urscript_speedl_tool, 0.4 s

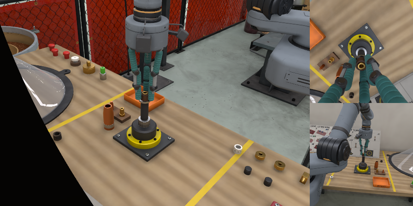R -9 395 653, 0 100 0, 81 0 -58, 23. Base. Camera 558, 2 55 84, 100 -4 0

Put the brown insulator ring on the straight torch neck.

speedl(in_tool([0.000, 0.001, 0.002, -0.01, 0.01, 0.00]), a=5)
rq_move(181)
set_base([0.000, 0.000, 0.000])
